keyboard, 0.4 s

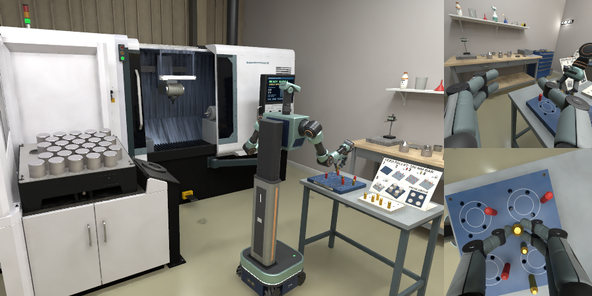R 1015 784 2450, -13 93 35, 94 0 34, 11, tips 0 -17 145, 12 11 146, -12 10 146. L 769 599 2706, 100 0 1, 1 1 -100, 66, tips 0 42 145, 12 -41 147, -12 -41 147. Base. Camera 926, 0 25 97, 100 -2 0

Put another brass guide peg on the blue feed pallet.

R> a2 f36 w2 x11
